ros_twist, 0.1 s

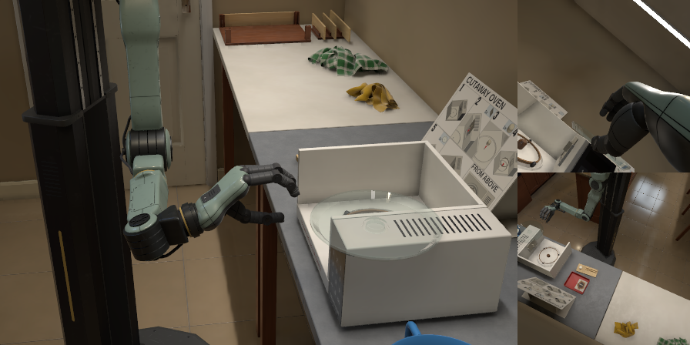R 473 -259 182, 83 43 -35, 26 26 93, 46, tips 19 24 149, 27 89 150, 5 89 150, -16 89 146. Base. Camera 756 -1355 821, -25 85 -45, 96 29 0

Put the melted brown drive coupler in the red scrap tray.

twist: {linear: {x: 0.005, y: 0.194, z: 0.020}, angular: {x: -0.42, y: 0.50, z: 0.12}}
gripper: {position: 0.046}
thumb: {thumb_x: 0.000, thumb_y: 0.000, thumb_z: 0.000}
index: {index_x: 0.000, index_y: 0.000, index_z: 0.000}
middle: {middle_x: 0.000, middle_y: 0.000, middle_z: 0.000}
ring: {ring_x: 0.000, ring_y: 0.000, ring_z: 0.000}
cmd_vel: {linear: {x: 0.000, y: 0.000}, angular: {z: 0.00}}
